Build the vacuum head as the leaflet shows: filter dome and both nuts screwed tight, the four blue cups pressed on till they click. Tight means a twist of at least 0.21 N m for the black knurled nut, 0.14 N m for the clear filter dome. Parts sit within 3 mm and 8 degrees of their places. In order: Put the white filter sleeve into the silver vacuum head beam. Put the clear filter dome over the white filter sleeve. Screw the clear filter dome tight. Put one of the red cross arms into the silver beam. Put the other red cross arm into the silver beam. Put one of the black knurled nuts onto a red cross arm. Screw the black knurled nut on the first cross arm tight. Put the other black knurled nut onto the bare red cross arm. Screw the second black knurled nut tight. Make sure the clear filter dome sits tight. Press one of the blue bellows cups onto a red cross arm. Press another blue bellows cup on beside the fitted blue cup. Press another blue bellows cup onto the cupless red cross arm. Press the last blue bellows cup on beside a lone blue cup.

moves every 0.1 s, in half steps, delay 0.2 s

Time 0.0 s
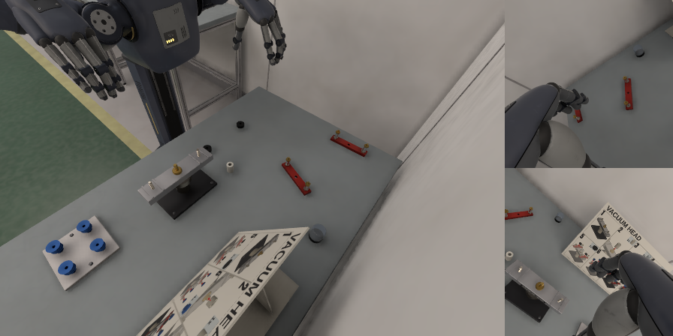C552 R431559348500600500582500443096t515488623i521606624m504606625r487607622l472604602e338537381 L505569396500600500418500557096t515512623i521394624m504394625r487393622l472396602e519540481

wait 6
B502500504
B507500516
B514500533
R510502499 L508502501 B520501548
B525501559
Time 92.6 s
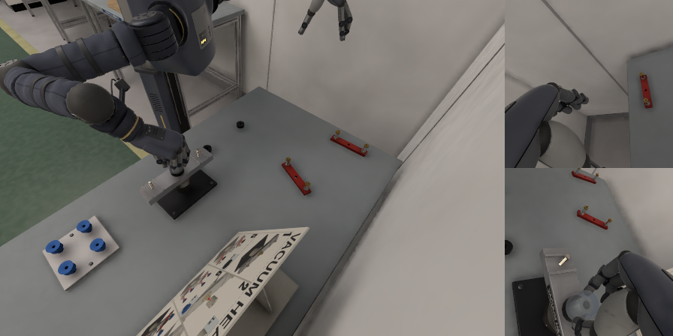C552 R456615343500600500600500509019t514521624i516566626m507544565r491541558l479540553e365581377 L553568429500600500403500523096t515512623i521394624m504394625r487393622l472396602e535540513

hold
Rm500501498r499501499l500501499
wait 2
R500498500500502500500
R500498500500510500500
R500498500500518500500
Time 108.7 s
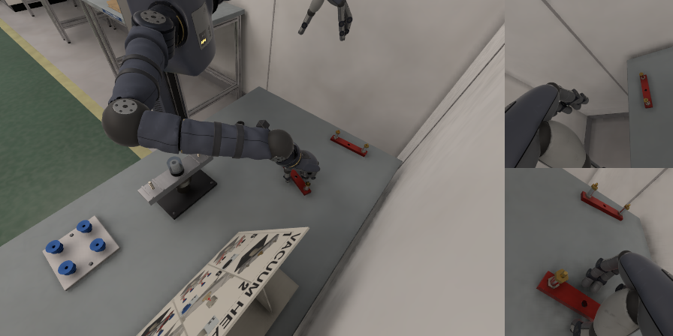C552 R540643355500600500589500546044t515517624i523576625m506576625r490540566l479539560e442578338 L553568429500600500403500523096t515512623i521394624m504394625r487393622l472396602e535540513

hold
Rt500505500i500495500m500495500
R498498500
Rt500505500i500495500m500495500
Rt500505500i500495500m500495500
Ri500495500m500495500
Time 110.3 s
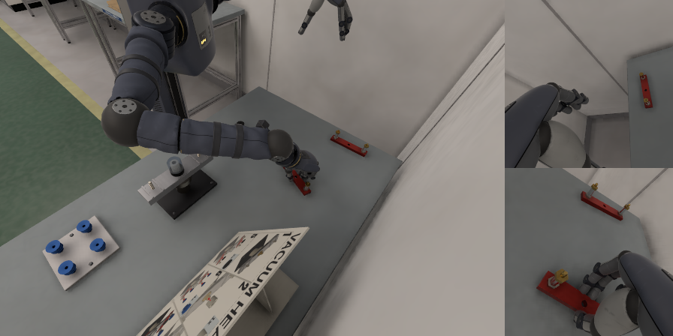C552 R540643355500600500589500546020t515529624i524563625m507564625r490540564l479539558e442578338 L553568429500600500403500523096t515512623i521394624m504394625r487393622l472396602e535540513

Rl501500498
Rr500500497l500500498
hold
Rt502517495r500501497l500500498
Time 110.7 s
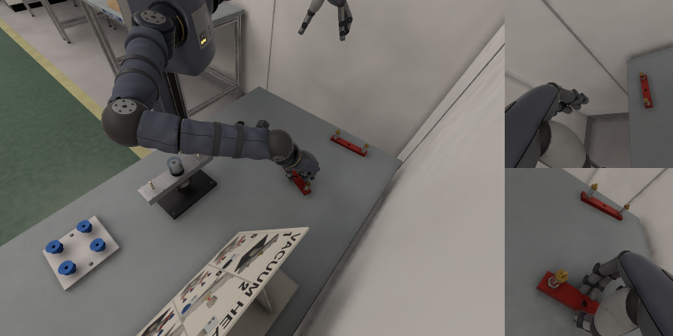C552 R540643355500600500589500546019t515529624i524563625m506563625r490540560l479540554e442578338 L553568429500600500403500523096t515512623i521394624m504394625r487393622l472396602e535540513

hold
Rr500501498l500501498
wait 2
R500496500r499501499l500501499
R502494500
R502490500
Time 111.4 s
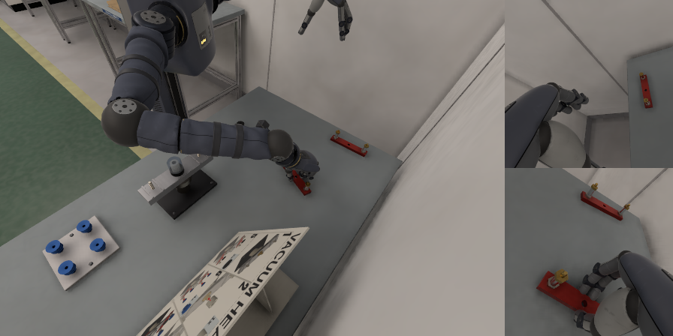C552 R540643355500600500589500546019t515529624i524563625m506563625r490541557l478541552e442578338 L553568429500600500403500523096t515512623i521394624m504394625r487393622l472396602e535540513

R500488500r500501499
R500486500
R500484500
R500488500
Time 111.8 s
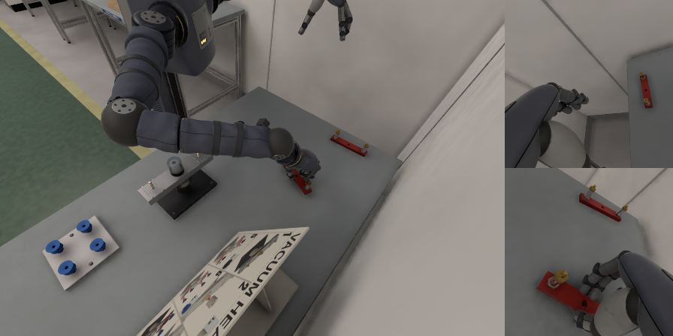C552 R540641355500600500589500546019t515529624i524563625m506563625r490542556l478541551e442578338 L553568429500600500403500523096t515512623i521394624m504394625r487393622l472396602e535540513

R500492502
hold
hold
hold
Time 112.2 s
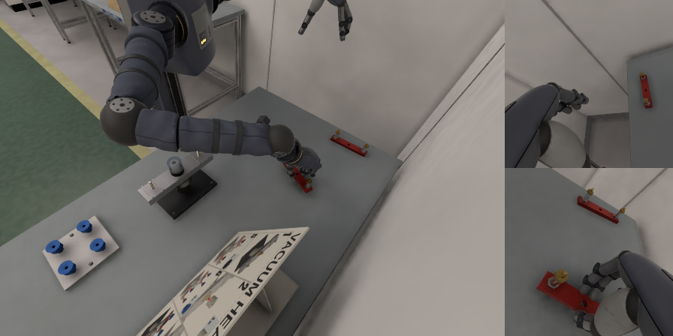C552 R540639355500600500589500546019t515529624i524563625m506563625r490543556l478541551e442578338 L553568429500600500403500523096t515512623i521394624m504394625r487393622l472396602e535540513

R498490500
R494478500500498500500
R492464499
R490456501
R488444499
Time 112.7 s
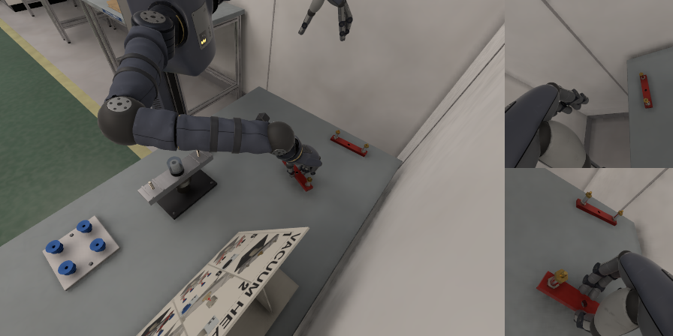C552 R539635355500600500588500547019t515529624i524563625m506563625r490543556l478541551e440577338 L553568429500600500403500523096t515512623i521394624m504394625r487393622l472396602e535540513

R486438497500498500500
R476446496500496500500
R465456491500496500500
R453464488502494500500
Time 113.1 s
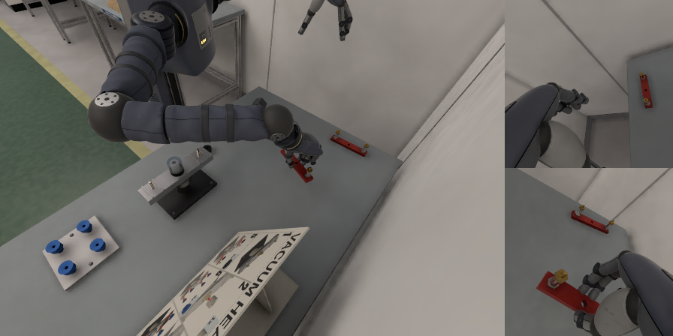C552 R536623355501600499588500548019t515529624i524563625m506563625r490543556l478541551e436574338 L553568429500600500403500523096t515512623i521394624m504394625r487393622l472396602e535540513

R445470486500494500500
R443474484500494502500
R447474482500494502500
R447474484500494500500
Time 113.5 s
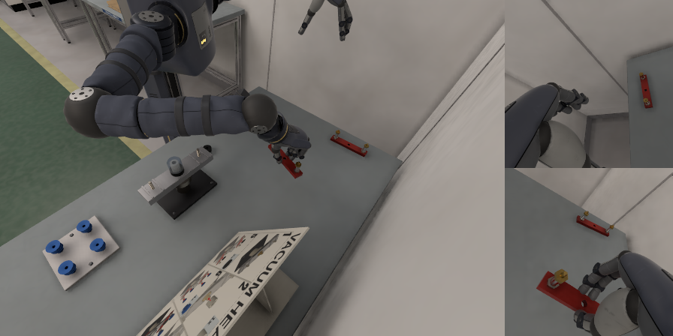C552 R524616351501600499586500552019t515529624i524563625m506563625r490543556l478541551e426572338 L553568429500600500403500523096t515512623i521394624m504394625r487393622l472396602e535540513

R443474484500494500500
R441472483502494500500
R439470485502492502500
R441472483500492502500
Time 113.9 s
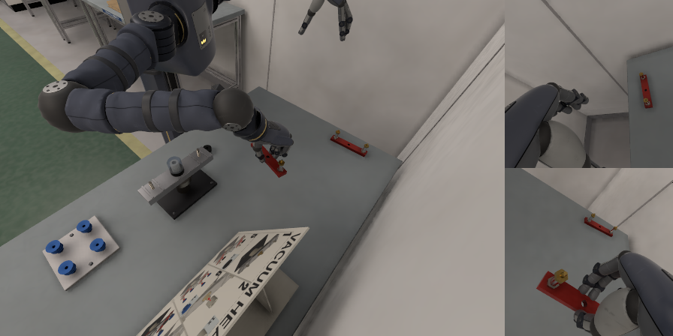C552 R512611348501600500583499555019t515529624i524563625m506563625r490543556l478541551e415570340 L553568429500600500403500523096t515512623i521394624m504394625r487393622l472396602e535540513

R443474482500494500500
R441476481500494500500e457504513
R439476483500494500500
R443478484500494502500
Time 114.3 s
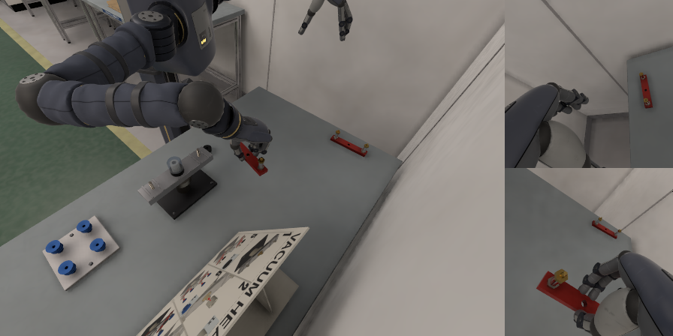C552 R499605344501600500580500560019t515529624i524563625m506563625r490543556l478541551e405569343 L553568429500600500403500523096t515512623i521394624m504394625r487393622l472396602e535540513

R445482484500492502500
R441490481500492500500
R437496479500494500500
R437498479500494502500
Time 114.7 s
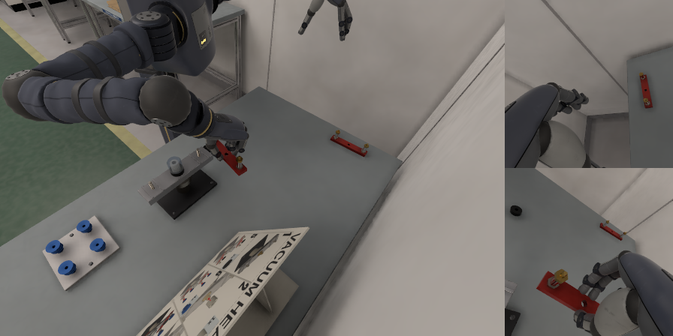C552 R486601340501600499577500564019t515529624i524563625m506563625r490543556l478541551e396569347 L553569429500600500403500523096t515512623i521394624m504394625r487393622l472396602e535540513

R439500479500492502500
R439498479500492500500
R439494479502492500500
R439494481500494502500
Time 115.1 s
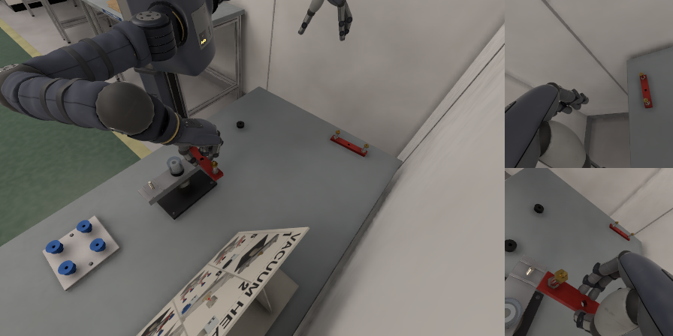C552 R472601335501600499573500568019t515529624i524563625m506563625r490543556l478541551e389569352 L553568429500600500403500523096t515512623i521394624m504394625r487393622l472396602e535540513

R439498483500494502500e475508518
R437500481500492500500
R437500481500492500500
R439502483500492502500
